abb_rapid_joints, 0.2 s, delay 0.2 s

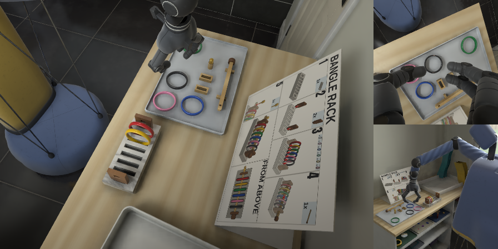R joints 102 23 -113 104 -56 15 108, 702 42 109, -12 25 -96, 45 88 17, 42, tips 0 -32 159, 15 33 161, -15 33 160. Torso joints 703. Base. Camera 900 -469 678, -13 48 -86, 93 36 6
MoveAbsJ [101.6,23.2,-113.1,104.0,-56.1,15.1,108.0], vmax, fine, tool0;
g_MoveTo 41.6;
Set_thumb [0.0,-31.6,158.8];
Set_index [15.2,32.5,160.5];
Set_middle [-15.2,32.5,160.2];
Set_torso [703.1];
Set_base [0.0,0.0,0.0];

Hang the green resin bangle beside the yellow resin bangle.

MoveAbsJ [103.1,12.0,-115.1,99.4,-58.7,14.1,97.9], vmax, fine, tool0;
g_MoveTo 27.9;
Set_thumb [0.0,-24.8,158.6];
Set_index [15.2,24.4,160.3];
Set_middle [-15.2,24.8,160.2];
Set_torso [706.1];
